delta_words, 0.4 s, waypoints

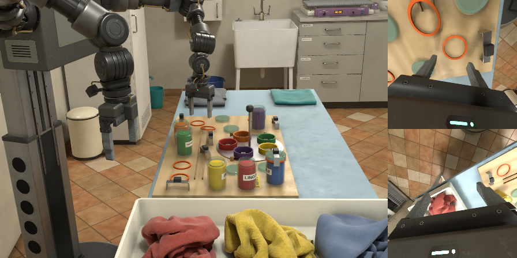R -197 455 1079, 0 100 0, 35 0 94, 110. L 5 625 1794, 0 100 0, -87 0 49, 72. Base. Camera 1522, -1 36 93, 100 4 0

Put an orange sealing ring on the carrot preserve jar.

L left 3 up 6 near 4 tipaway 0 B500500500
